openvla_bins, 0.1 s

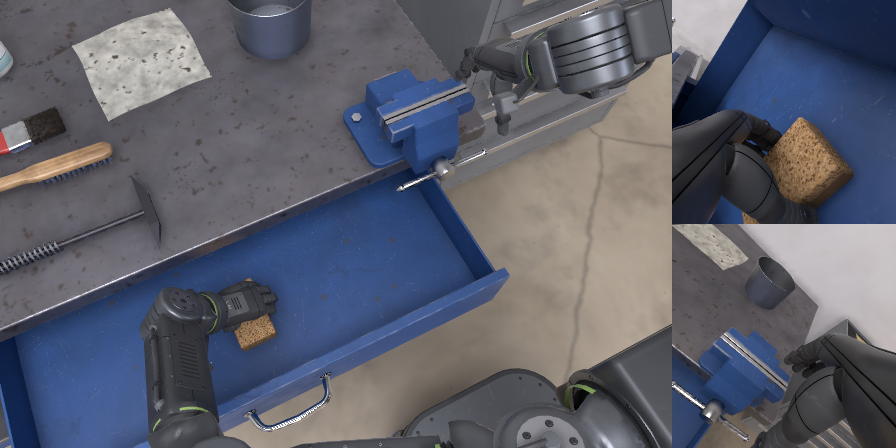R 190 -161 736, 0 44 90, -44 -80 40, 81, tips 13 -10 103, 18 89 104, 3 89 105, -11 90 102, -24 88 86. L -147 160 965, -7 31 95, -90 39 -20, 60, tips 13 -2 104, 18 -75 105, 3 -74 105, -10 -74 102, -23 -77 91. Camera 955, 0 -44 -90

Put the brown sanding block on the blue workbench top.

128 128 128 128 128 128 255 128 128 128 128 128 128 128 128 128 128 128 128 128 128 128 129 122 118 128 128 128 135 128 120 127 128 132 128 128 130 128 128 128 128 128 128 128
